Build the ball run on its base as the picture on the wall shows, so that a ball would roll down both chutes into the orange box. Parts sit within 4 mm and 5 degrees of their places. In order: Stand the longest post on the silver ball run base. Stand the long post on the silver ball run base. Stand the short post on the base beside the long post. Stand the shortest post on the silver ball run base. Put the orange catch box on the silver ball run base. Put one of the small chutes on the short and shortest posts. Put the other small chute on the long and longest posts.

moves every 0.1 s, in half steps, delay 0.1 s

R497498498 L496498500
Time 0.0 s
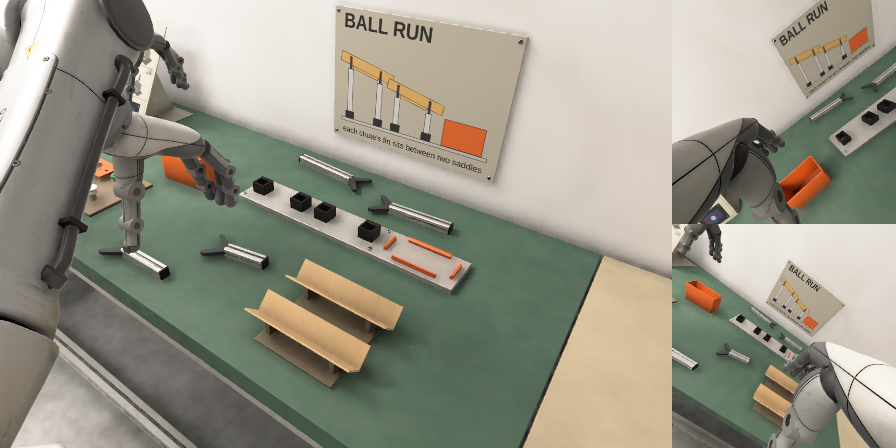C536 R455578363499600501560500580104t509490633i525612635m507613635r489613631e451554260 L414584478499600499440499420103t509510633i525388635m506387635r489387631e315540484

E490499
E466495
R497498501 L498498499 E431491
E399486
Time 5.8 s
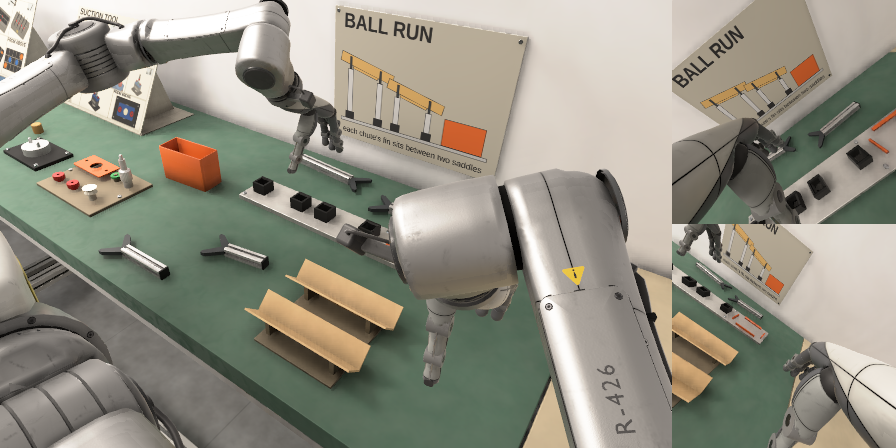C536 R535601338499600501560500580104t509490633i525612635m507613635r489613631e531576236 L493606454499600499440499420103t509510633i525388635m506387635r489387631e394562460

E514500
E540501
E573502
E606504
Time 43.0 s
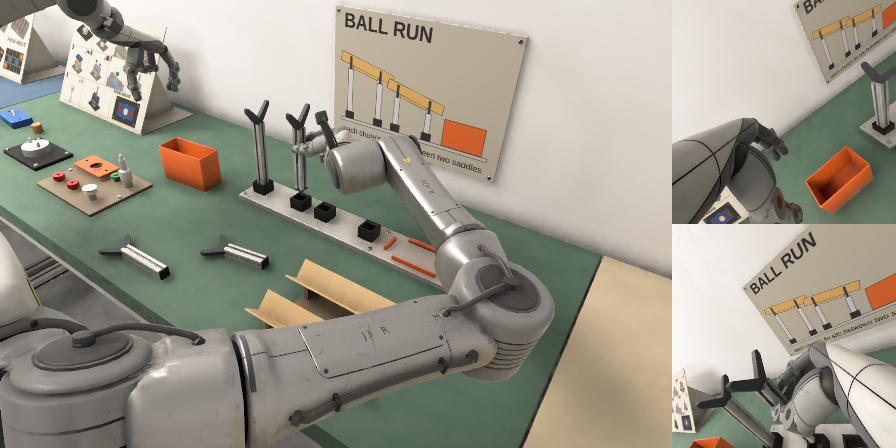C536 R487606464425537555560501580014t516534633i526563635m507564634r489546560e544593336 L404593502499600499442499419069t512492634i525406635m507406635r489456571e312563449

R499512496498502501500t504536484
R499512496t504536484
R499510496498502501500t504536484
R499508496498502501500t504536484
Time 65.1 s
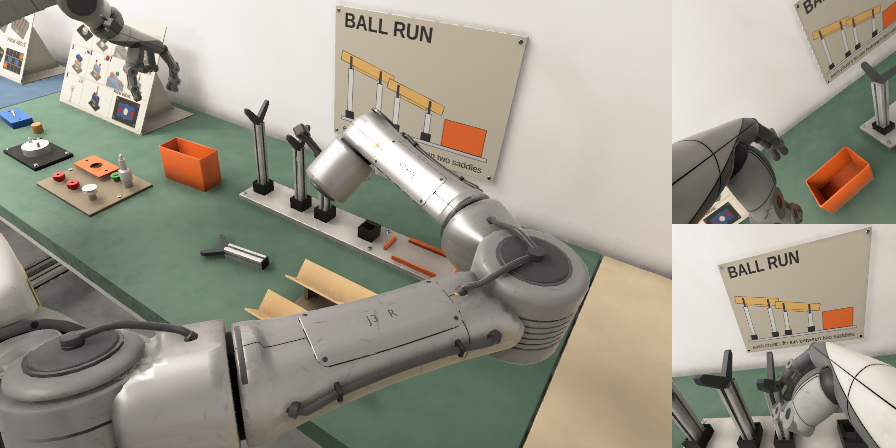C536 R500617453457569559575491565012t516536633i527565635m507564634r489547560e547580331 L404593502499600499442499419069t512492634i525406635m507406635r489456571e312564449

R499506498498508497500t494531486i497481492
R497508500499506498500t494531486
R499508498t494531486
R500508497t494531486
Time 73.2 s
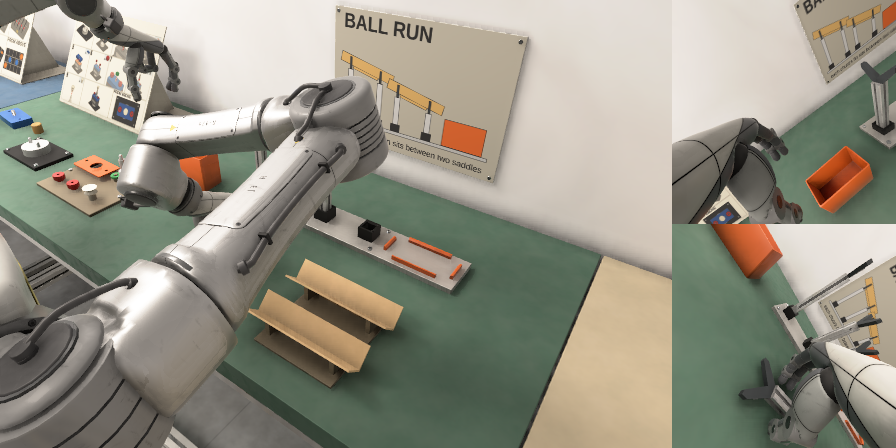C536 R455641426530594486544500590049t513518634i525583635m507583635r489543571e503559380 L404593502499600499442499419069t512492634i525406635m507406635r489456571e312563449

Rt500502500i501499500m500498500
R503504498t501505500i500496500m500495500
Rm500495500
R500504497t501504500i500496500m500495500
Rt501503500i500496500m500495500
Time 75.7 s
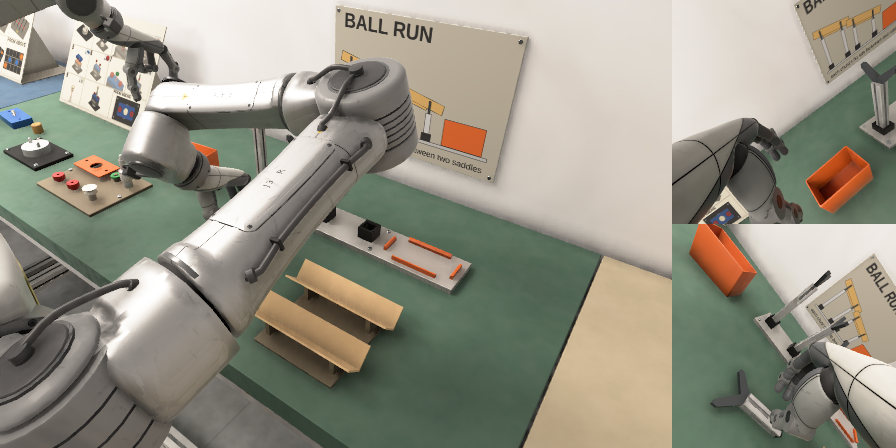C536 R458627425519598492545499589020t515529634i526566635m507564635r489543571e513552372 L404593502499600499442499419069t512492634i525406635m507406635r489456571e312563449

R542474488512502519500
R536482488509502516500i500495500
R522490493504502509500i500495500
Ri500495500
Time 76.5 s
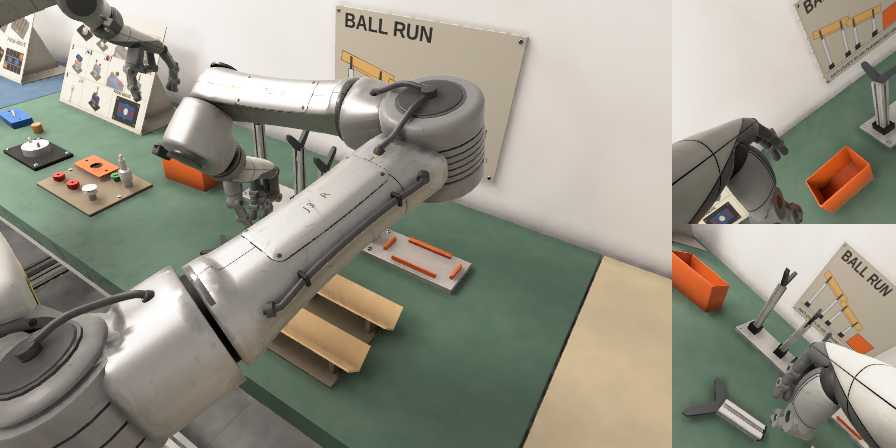C536 R467621424504600500547498588010t516533633i525556635m507562635r489543571e527552358 L404593502499600499442499419069t512492634i525406635m507406635r489456571e312563449

Rt500498502m500498501r500500501
Rt500503501m500496500
Rt501505500m500496500
R493502498499500498500t500501500i500513501m500508500
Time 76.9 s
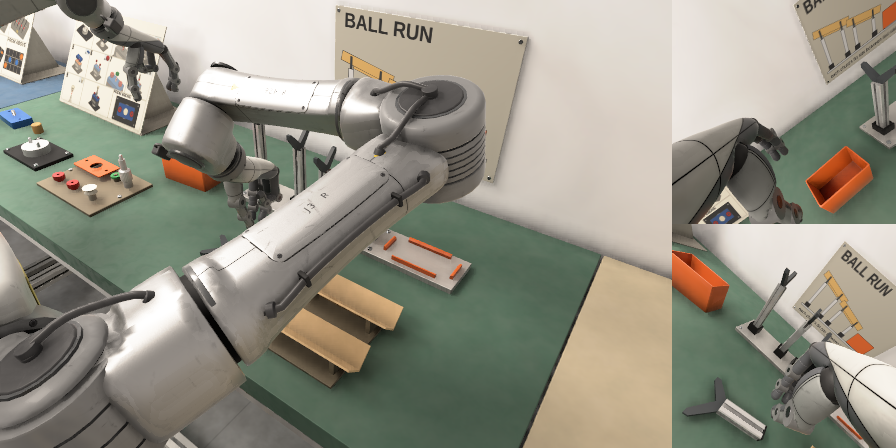C536 R467621424504600500547498588005t516536634i526555636m507558635r489543572e527552358 L404593502499600499442499419069t512492634i525406635m507406635r489456571e312563449

R482506499497500492500t499496500i500512500m500512500
R470510500494500489500t499491500i500517501m500515500
R464514502492500486500t498489500i500512499m500512500
R463518501491500484500t498489500i500511500m500511501
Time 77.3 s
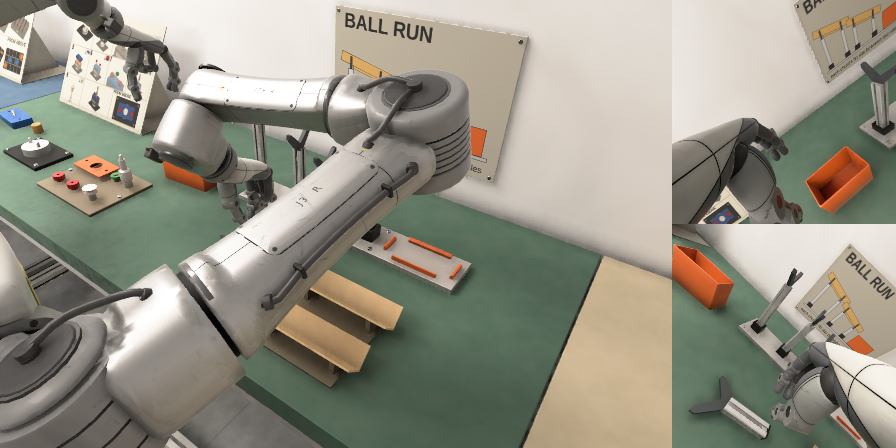C536 R464622424508600498547498588018t516533634i526568636m507568635r489543572e522551363 L404593502499600499442499419069t512492634i525406635m507406635r489456571e312563449

R464524499488500481500t498490500i500509499m500510500
R468528501488500481500
R476530501487500480500
R486534501491502484500
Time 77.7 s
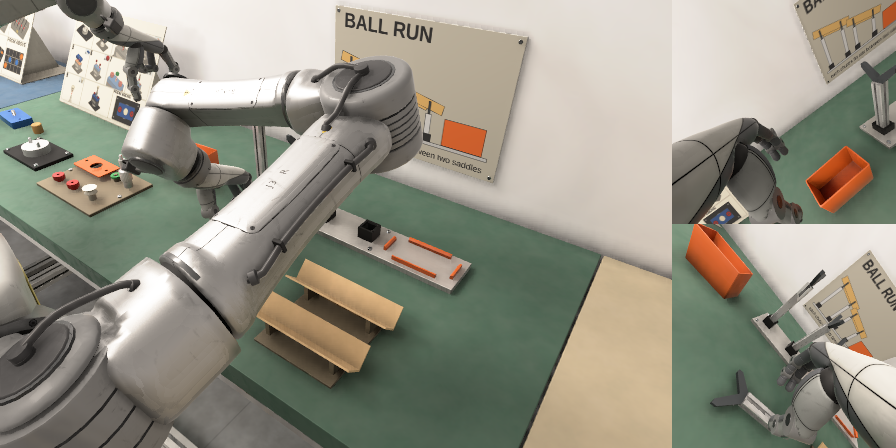C536 R457627424520597490547499588043t514521634i526580635m507581635r489543572e510551373 L404593502499600499442499419069t512492634i525406635m507406635r489456571e312563449

R493534500496500491500
R499534498
R500534497
R500532497
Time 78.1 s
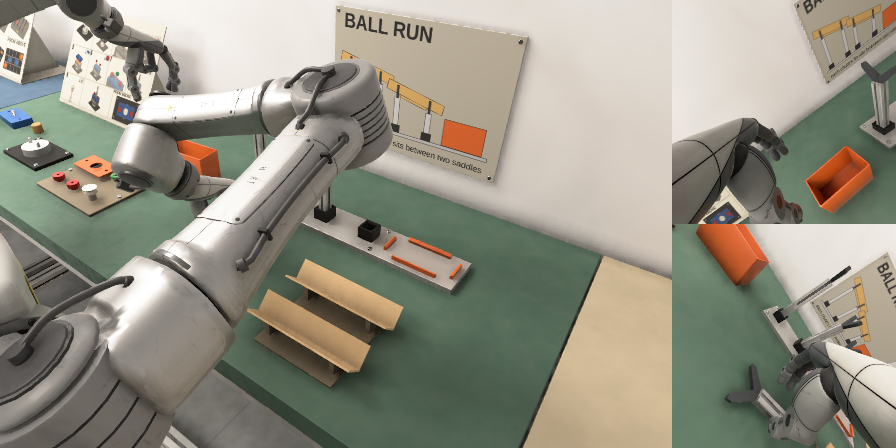C536 R455634425528595485547500588045t514520634i526581635m507582635r489543572e504555379 L404593502499600499442499419069t512492634i525406635m507406635r489456571e312563449

R500528497
R500520497
hold
hold
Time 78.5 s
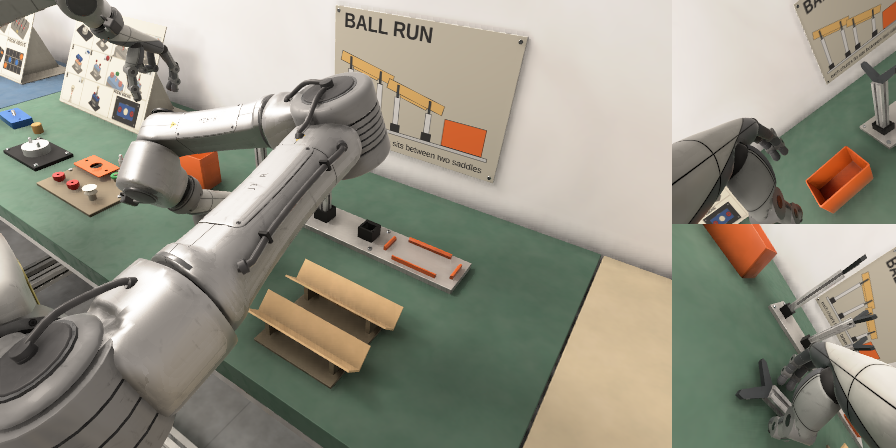C536 R455641425528595485547500588045t514520634i526581635m507582635r489543572e504558380 L404593502499600499442499419069t512492634i525406635m507406635r489456571e312563449

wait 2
Rt501503500i500499500m500499500
Rt501506500i500496500m500496500
Rt501506500
Rt501505500i500496500m500495500
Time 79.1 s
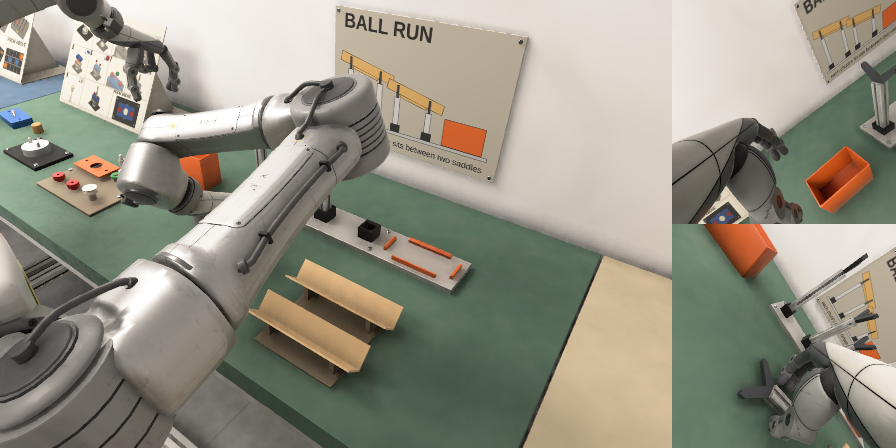C536 R455641425528595485547500588041t514523634i526580635m507580635r489543572e504558380 L404593502499600499442499419069t512492634i525406635m507406635r489456571e312563449

Rt501504500i500496500m500496500
Rt501504500i500496500m500496500
Rt501504500i500496500m500496500
Rt501504500i500496500m500496500
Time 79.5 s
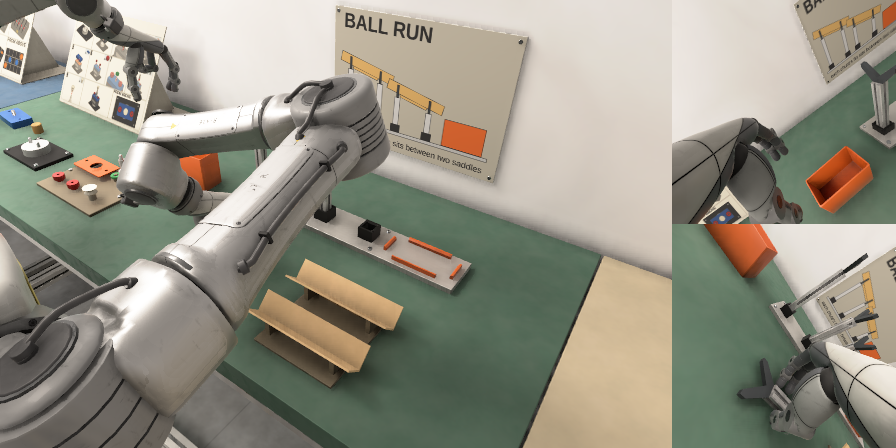C536 R455641425528595485547500588030t515529634i526575635m507575635r489543572e504558380 L404593502499600499442499419069t512492634i525406635m507406635r489456571e312563449

Rt501504500i500496500m500496500
Rt501504500i500496500m500496500
Rt501504500i500496500m500496500
Rt501504500i500496500m500496500
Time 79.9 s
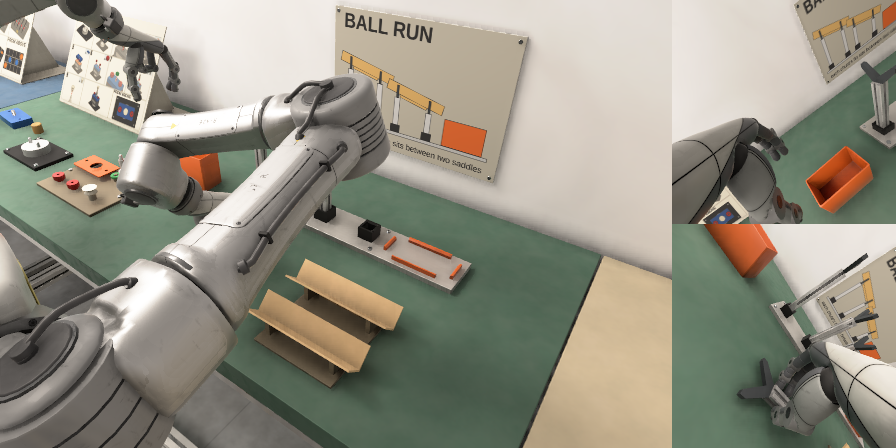C536 R455641425528595485547500588020t516533634i526570635m507570635r489543572e504558380 L404593502499600499442499419069t512492634i525406635m507406635r489456571e312563449

Rt500500499i499500500m499500500
R500498497t501514495i499494498m499494497r500500498
Rt503529488i498487495m499487494r500500497
Rt505538482i497481492m499482491r500500497
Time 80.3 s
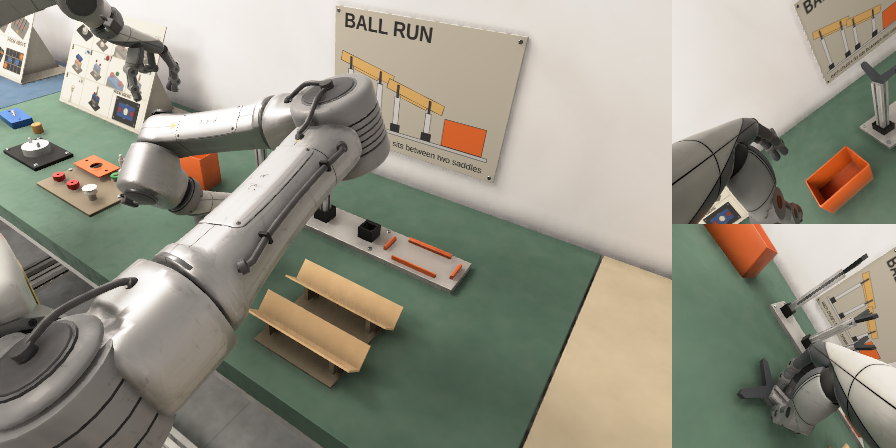C536 R455641425528595485547500588017t516535634i525568635m506568635r489543571e504558380 L404593502499600499442499419069t512492634i525406635m507406635r489456571e312563449

Rt504536483r500500497
Rt504536483i497481493r500500497
Rt504535483r500500497
Rt504535483m501483492r500500497
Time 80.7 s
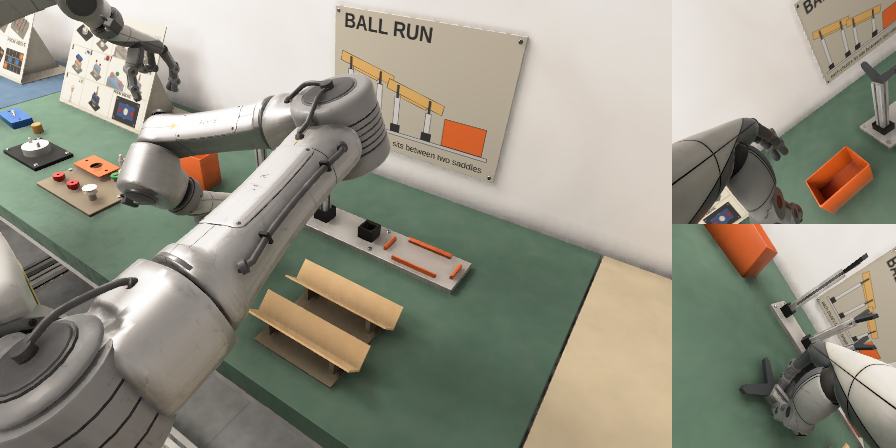C536 R455641425528595485547500588014t516537633i524568635m505567634r489543567e504558380 L404593502499600499442499419069t512492634i525406635m507406635r489456571e312563449

Rt503535483r500501497
Rt503535483i498480492r500501497
Rt503535483r500501497
Rt503535483
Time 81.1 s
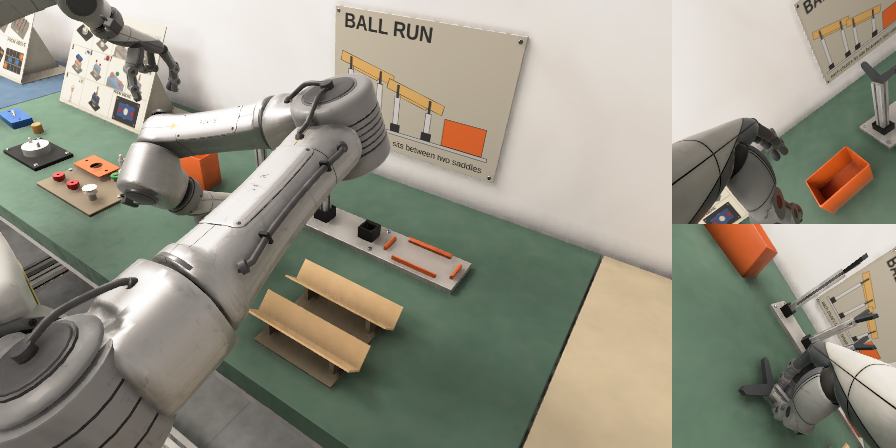C536 R455641425528595485547500588014t516537633i525568635m507567635r489544563e504558380 L404593502499600499442499419069t512492634i525406635m507406635r489456571e312563449

Rt503535483r500501498
Rt503535483
Rt503535483r500502499
R500494497t503535483i497481493
R500478497t503535483
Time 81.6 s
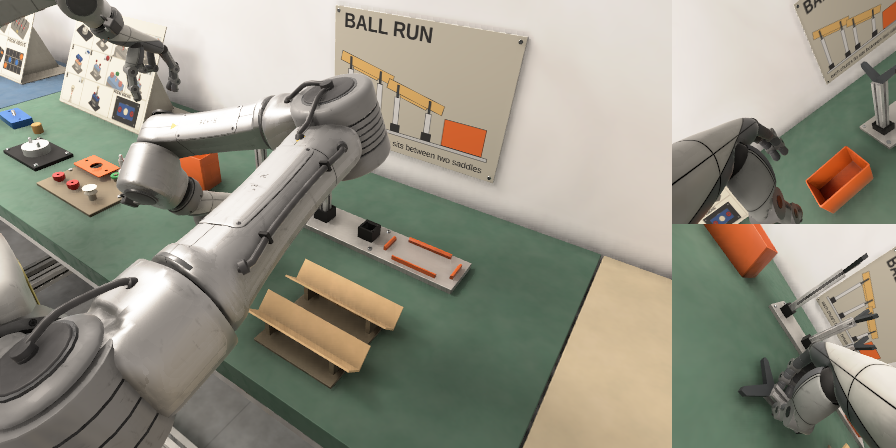C536 R455641425528595485547500588014t516537633i525567635m507567635r489546560e504558380 L404593502499600499442499419069t512492634i525406635m507406635r489456571e312563449

R500460497t503535483
R500450497501500502500t502535483
R502450496504502505500t502535483
R506452495507502512500t502535483e532488476
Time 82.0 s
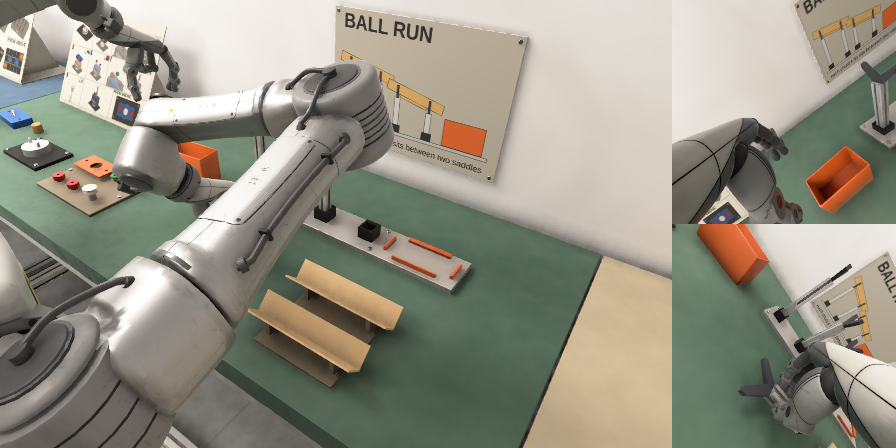C536 R455633425527595486547500588014t516537633i525567635m507567635r489547560e504554378 L404593502499600499442499419069t512492634i525406635m507406635r489456571e312563449

R516454495511502517500t502535483
R526456495513502520500t502535483
R535456496514502522500t502535483
R542460496514502522500t502535483
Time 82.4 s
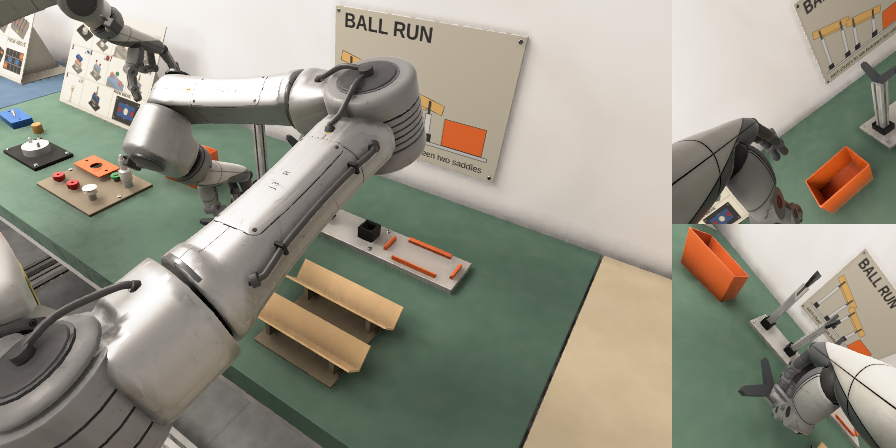C536 R459624425515599493548499588014t516537633i525567635m507567635r489547560e513551371 L404593502499600499442499419069t512492634i525406635m507406635r489456571e312563449

R548464494514502522500t502535483
R554470494514502522500t502535483
R556476495514502522500t502535483
R556482495513502520500t502535483
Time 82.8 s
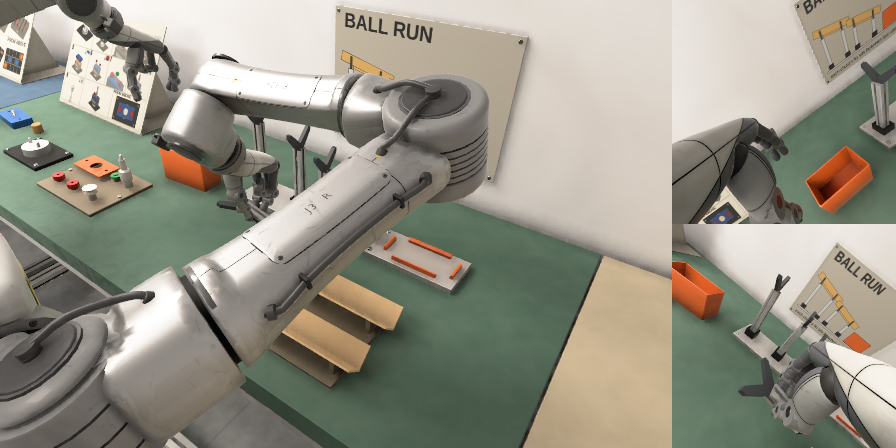C536 R468617424499600504550497587014t516537633i525567635m507567635r489547560e527551358 L404593502499600499442499419069t512492634i525406635m507406635r489456571e312563449

R556488495512502519500t502535483
R552492496509500516500t501535483
R546496495507500512500t501535483
R530496497505500506500t501535483
